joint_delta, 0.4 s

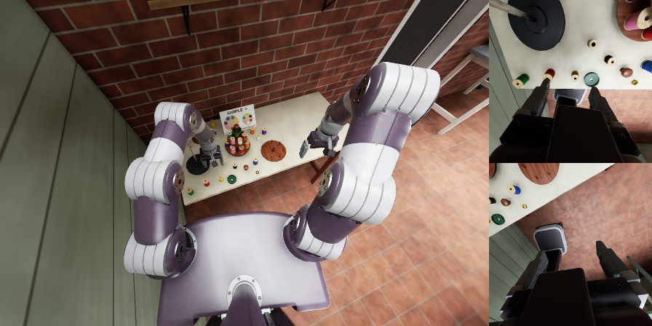R joints 25 16 24 105 0 35 -25, 385 -340 1132, 0 0 -100, 0 -100 0, 94. L joints -11 51 23 82 -1 25 16, 482 111 959, -1 1 -100, 8 -100 -1, 76. Torso joints 880. Base. Camera 10 -8 1740, 51 -5 -86, -10 -100 0

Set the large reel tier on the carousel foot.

R500500500500501500499500 L381611464381508539631500
